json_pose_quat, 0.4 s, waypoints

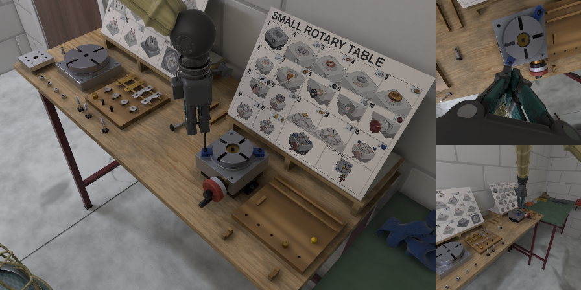R 656 -480 1038, 0 0 -100, -59 -81 0, 4. Base. Camera 181 -946 1650, 53 45 -71, 65 -76 0
{"arm": {"position": [0.656, -0.480, 1.038], "rotation": [0.000, 0.950, -0.312, 0.001], "gripper": 0.004}, "base": [0.000, 0.000, 0.000]}

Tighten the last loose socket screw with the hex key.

{"arm": {"position": [0.658, -0.477, 1.037], "rotation": [-0.001, 0.898, -0.441, 0.001], "gripper": 0.000}}
